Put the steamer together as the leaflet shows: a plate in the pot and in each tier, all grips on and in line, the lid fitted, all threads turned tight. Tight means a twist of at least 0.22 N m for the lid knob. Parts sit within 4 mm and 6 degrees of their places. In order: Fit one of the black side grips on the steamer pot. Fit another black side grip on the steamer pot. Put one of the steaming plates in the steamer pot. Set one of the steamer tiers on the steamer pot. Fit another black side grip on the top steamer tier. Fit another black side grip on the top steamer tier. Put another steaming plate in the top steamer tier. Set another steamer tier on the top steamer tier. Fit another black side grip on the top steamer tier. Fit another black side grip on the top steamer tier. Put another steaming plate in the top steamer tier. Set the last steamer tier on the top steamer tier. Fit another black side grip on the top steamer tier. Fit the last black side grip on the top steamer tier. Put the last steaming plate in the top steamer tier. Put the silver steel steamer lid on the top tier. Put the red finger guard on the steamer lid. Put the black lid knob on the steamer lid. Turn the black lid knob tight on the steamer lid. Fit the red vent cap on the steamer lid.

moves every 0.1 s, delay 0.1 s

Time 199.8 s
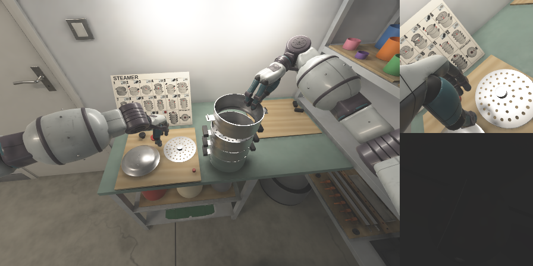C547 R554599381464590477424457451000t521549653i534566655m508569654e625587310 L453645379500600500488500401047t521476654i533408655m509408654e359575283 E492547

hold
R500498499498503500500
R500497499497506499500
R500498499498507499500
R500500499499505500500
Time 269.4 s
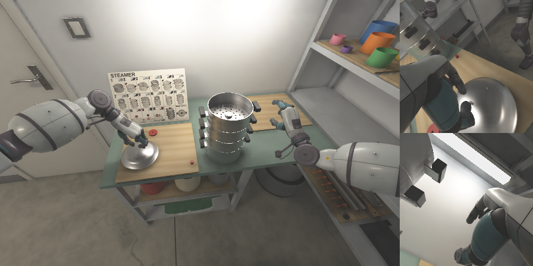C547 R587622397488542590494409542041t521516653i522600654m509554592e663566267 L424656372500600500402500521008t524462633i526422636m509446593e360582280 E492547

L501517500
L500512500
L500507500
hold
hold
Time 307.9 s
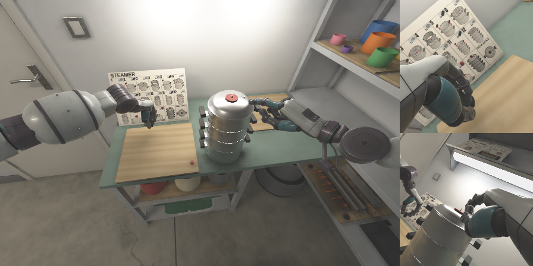C547 R556596355457571556456429555000t544596617i540636650m507550581e672538241 L437637403500600501491501400026t522466653i534420654m509420655e361568289 E492547

L535457492499494500500e510485516
L542462490499495500500t501478494e515488520
L545466489499495501500e519490522
L547467488500494501500e522489524
L547468488500494500500e525488525
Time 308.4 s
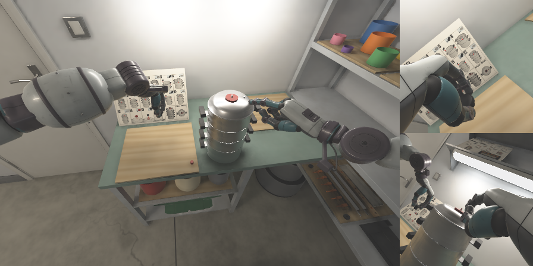C547 R556596355457571556456429555000t544596617i540636650m507550581e672538241 L459615398500600501502501400025t522466653i534421654m509420655e369562298 E492547

L547470488499494500500e527489526
L547467489499495500500e530487526
L547469489499495501500e533486527
L547467489500495501500e534485526
L547469488500494501500e537485526
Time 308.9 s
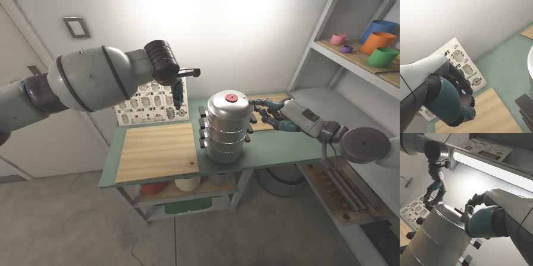C547 R556597355457571556456429556000t544596617i540636650m507550581e672538241 L480601392500600500511500401025t522466653i534421654m509420655e384556311 E492547

L547468488500494500500e537484524
L547468488499494500500e540483523
L546468488499495501500e543482522
L547468489500495501500e545481521
L547470489500494500500e546481519
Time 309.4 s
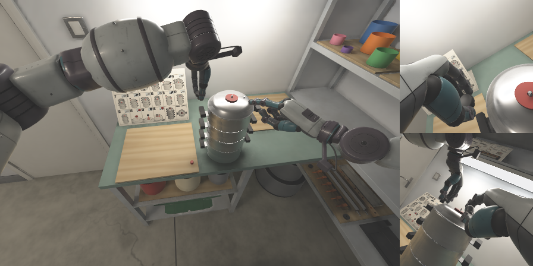C547 R556597355457571556456429555000t544596617i540636650m507550581e672538241 L504584386500600500522500402025t522466653i534421654m509420655e404547323 E492547

L548473488500494500500e546472517
L547477488500495501500e542456512
L536493491500496501500e532460507
L522506494e519480503
L508512497
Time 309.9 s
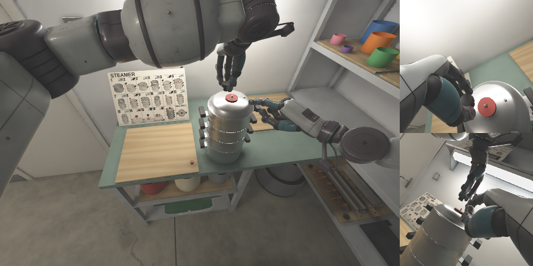C547 R556597355457570556456429555000t544596617i540636650m507550581e672538241 L525575381499600500531500405025t522466653i534421654m509420655e423532328 E492547

Lt500481495i498508498m500511496
Lt500483496i498507498m500509497
Lt500484496i499506498
L502500500
L507502502
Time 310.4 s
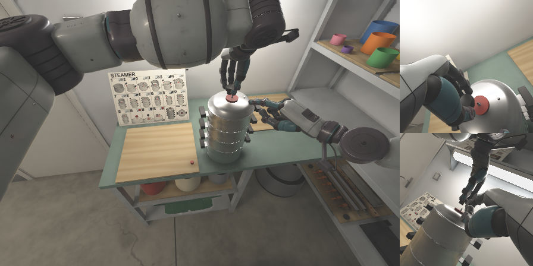C547 R556597355457571556456429556000t544596617i540636650m507550581e673538241 L527577380500600500530500405026t522467653i534421654m509420655e424532328 E492547

L510505504
L508507504
L503507502
L500506500
L499506499
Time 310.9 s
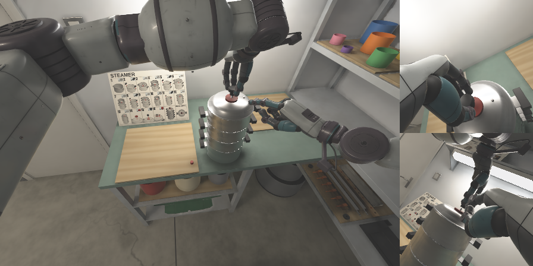C547 R556597355457571556456429556000t544596617i540636650m507550581e672538241 L530580382499600500530500405026t522467653i534421654m509420655e426534329 E492547

hold
hold
hold
R495504507 L500501500
R490508514 L500503500
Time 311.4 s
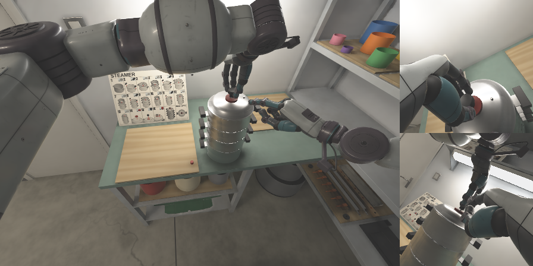C547 R556597355457571556456429556000t544596617i540636650m507550581e672539242 L530581382499600500530500405026t522467653i534421654m509419655e426535329 E492547

R490513515
R494515510
R498514504500501500500 Lt501481495i498507498m499510496
R499511501 Lt501479494i498508498m499511496
R500509500 Lt501477494i498509498m499512496
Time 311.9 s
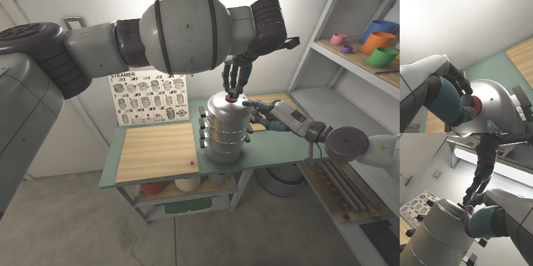C547 R553603360457571556457429556000t544596617i540636650m507550581e671545249 L530582382499600500530500405026t522467653i534421654m509420655e426535329 E492547

R500508500
R500506500i500498501
R500504501 Li499510497
Ri501494502
hold
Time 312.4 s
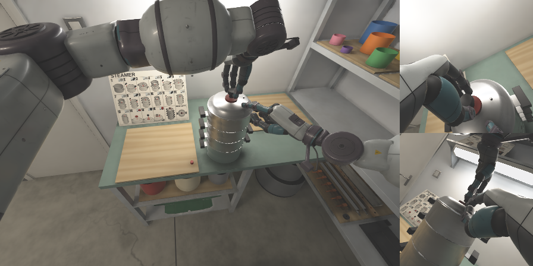C547 R553605360456570557457428555000t544596617i540641648m507550581e671545250 L530582382499600500530500405026t521466653i534421654m508420655e426535329 E492547

R500503501i500493503
R500506501i500492503
R500508501i500491503
Ri500490504
hold
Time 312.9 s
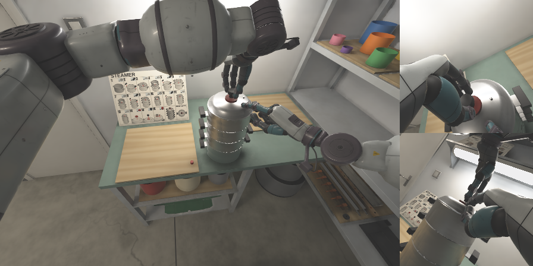C547 R553606361456569557458428555000t544596617i540642647m507550581e671546250 L530582382499600500530500405025t521466654i534421654m508420655e426535329 E492547

hold
Ri500487505 L500501500500523499500t501480495i499509498m500511496e476500495
R501506501i500486505 L500501500500546499500t501482495i499508498m500510496
Ri499485505 L498501500500554499500i499507498e451510487
Ri499484506 L498501501499551498500t501483496e459506487
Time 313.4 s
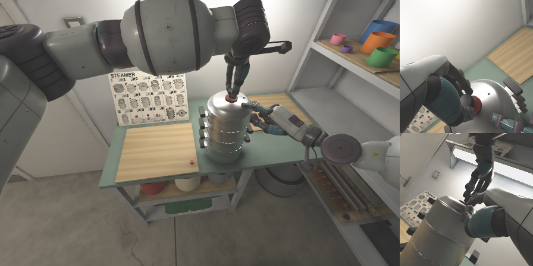C547 R553606360455569557458427555000t544596617i540641648m507550581e671546250 L530581382499600501482500402026t522466654i534421655m509420655e414536326 E492547

Ri499483506 L499501501499542498500t500484496m500509497e469502489
Ri500482506 L499501501500524498500
Li498507498
Ri499481506
Ri499480506
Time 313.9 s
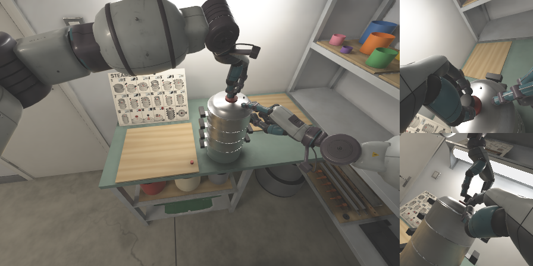C547 R553606361455568558459427555000t544596617i541640648m507550581e671546250 L530582382500600501446501416026t522466654i533420654m509419655e406537324 E492547

L500501501499506500500e497495499
Ri498479506 L500501501499521500500e494497498
Ri498479506 L500501501500534500500
Ri498478506 L500501501500539499500t500485496i499507498
L500501501500540499500
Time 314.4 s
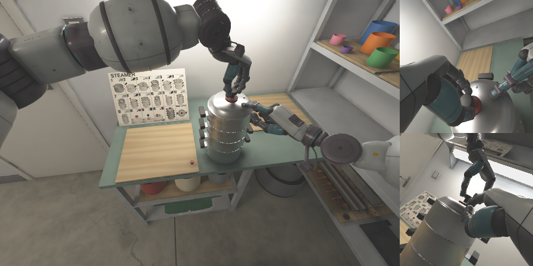C547 R553605361455568558459427555000t544596617i540639648m507550581e671546250 L530582381500600501418500443026t522466654i533420654m509419655e404539323 E492547

R501508500i499478506 L500501501499540500500
Ri499477506 L500501501499537500500
L501500502499524499500
Ri498477506 Le508510502
Ri498476506 L500500501500502500500
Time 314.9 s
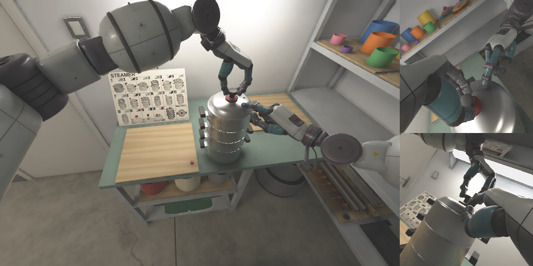C547 R553605361455568558459427555000t544596617i540638649m507550581e671546250 L530582381501600500401501489026t522467654i533420654m509420655e409548325 E492547

hold
Ri499476506 Lt499487497i499506499m500507498
Ri499476507 L501500501499503501500
L501501501500518501500t498487497e517512505
R502508500 L501501501500536500500i499506498
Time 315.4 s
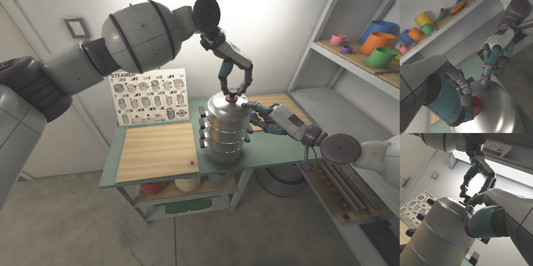C547 R553605361455568558459427555000t544596617i540637649m507550581e671546250 L530582382500600500400500498026t522467654i533420655m509419655e412550326 E492547

Ri498475506 L501501501500547500500
L501501502500553501500t500484496i499506498m500509497
L502501502500549501500e557490512
L502501501499530501500t500485496
L502501501499511501500
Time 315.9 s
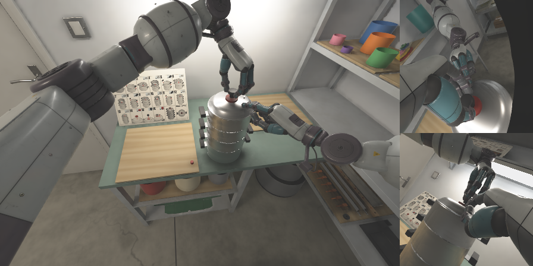C547 R552604361455568558459427554000t544596617i540636650m507550581e671546250 L530582381501600500427501568026t522467654i534421654m509420655e434551330 E492547

Ri499476506
hold
R502509500 L501501501t499490498i499504499m500505498
L500501500500499501500t500498500i500501500m500501500
R502508500 L500501500500498501500t500501500i500499500m500499500
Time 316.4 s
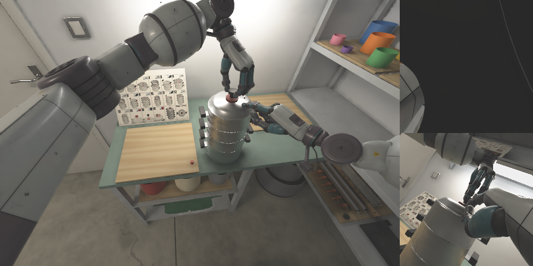C547 R553604361455568558459427555000t544596617i540636650m507550581e671546250 L530582381500600500428501569027t522468654i534420655m509420655e435551330 E492547

L500501500500497500500
L500501501500490500500t500500499i500499500m500499500
L500501501500471500500t501500500i500498500m500499500e466504494
L500501501500455500500t501503500i500496500m500496500
L498500500500450500500t500504500i500495500m500494499e444493487
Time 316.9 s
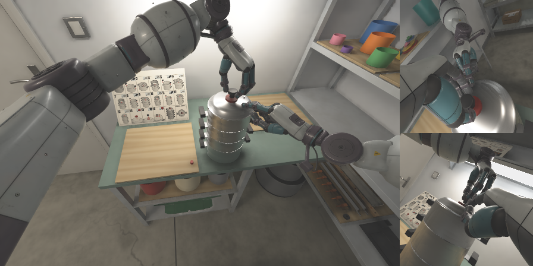C547 R553604361455568558459427555000t544596617i541636650m507550581e671546250 L530582381499600500405499530034t522471654i534417655m509416656e423552328 E492547

Ri497477505 L499500500500452499500t500502500i500496500m500496499
L501499500500455498500t500499500e459482488
L502501500500458498500t500498500
L501500501501460499500
R502509500 L501500501501460499500e487494495
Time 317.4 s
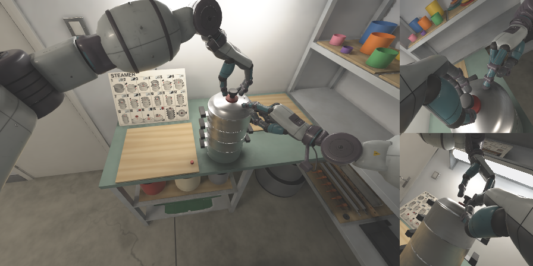C547 R553604361455568558459427554000t544596617i540635650m507550581e671546250 L530582381499600499408499462037t522471654i534414655m509413655e406543324 E492547

Ri499478505 L501500500501459499500e499520499
L502501501501457500500e510534503
L502501502501455500500
Ri499478506 L502500502501452501500
L502498501501449501500t499497500i500502500m500502500
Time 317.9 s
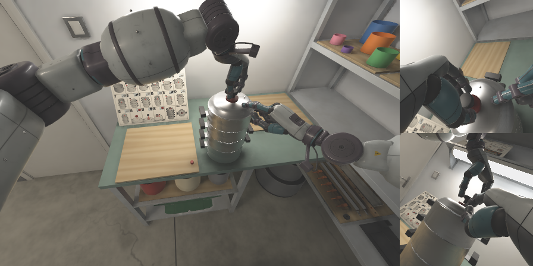C547 R553604360455568558459427555000t544596617i540635650m507550581e671545249 L530582381501600499461500408037t522471654i534414655m509413655e410550325 E492547

L502500501500445502500t499494500i500505500m500505500
Ri498479505 L501500502501445502500t500494500m500505500
L502501502501465502500t500495500i500505500m500505500e535489508
L501501502501492502500t501500500i499500500m500506500e509485502
L499500501500523502500t501496499i500501500m500502499
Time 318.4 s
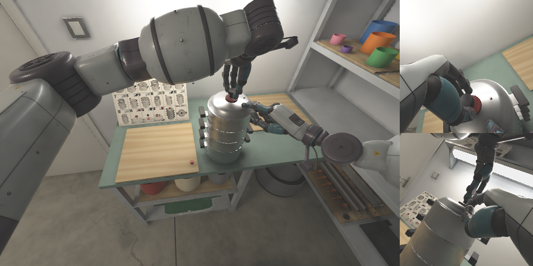C547 R552605361455568558459427554000t544596617i540636650m507550581e671546250 L530582382501600500523500403029t521468654i533418655m509419655e425546329 E492547

L499501500500544501500t502489497i500503499m500503498e461501491
L499501500500553500500t501484496i500506498m500505497
L500500501500553499500t500484496i499507498m499507497e458500487
L500500501500549498500e464479488
L500500501500544498500e473464490
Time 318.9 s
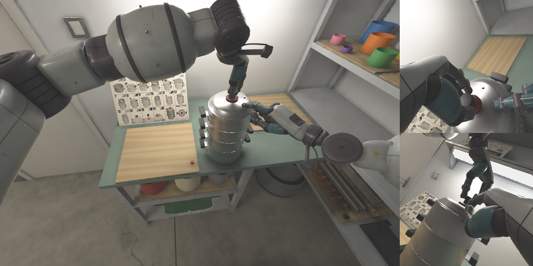C547 R553604360455568558459427554000t544596617i540635650m507550581e671545250 L530582381498600500446499416026t522465653i534419654m508418654e408542324 E492547

Ri499480505 L500500501499540498500m500507498e483472493
L500500501499539498500t500486496e493493497
L500500502499539498500
L500500502499539499500
L501500501499539499500
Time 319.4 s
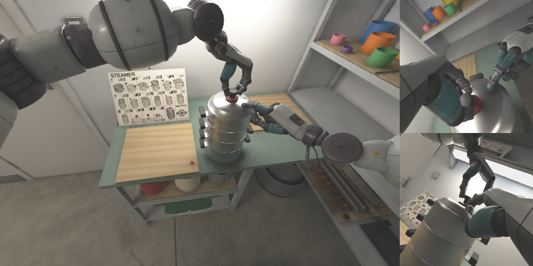C547 R553604360455568558459427555000t544596617i540636650m507550581e671545250 L530582381500600501404500471026t522465653i534418654m509418654e405540323 E492547

Ri499480506 L501500501499542499500e528520510
L501500501499544500500
L501500501499547501500
Ri498480505 L501500501499551501500e556502513
Ri498481505 L502500500499548501500
